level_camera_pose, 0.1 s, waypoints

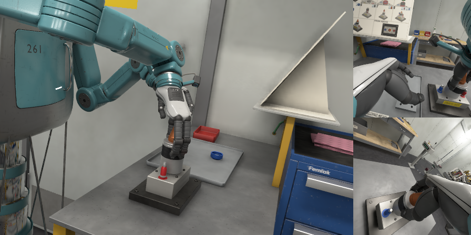R 27 231 665, 1 100 0, 27 -1 -96, 44, tips 15 16 125, 24 75 125, 5 74 125. L 25 196 837, 8 69 -72, -99 0 -11, 35, tips 15 -12 124, 15 -81 125, 6 -43 74. Base. Camera 347, 3 23 97, 99 -14 0
R507558416501600500527499404044t500500500i500500500m500500500 L506549459508569428401500489035t500500500i500500500m500500500 B500500500

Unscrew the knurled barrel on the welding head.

R507558416500600500551500414029t502531492i498484496m500484495 Li500499500m500499500
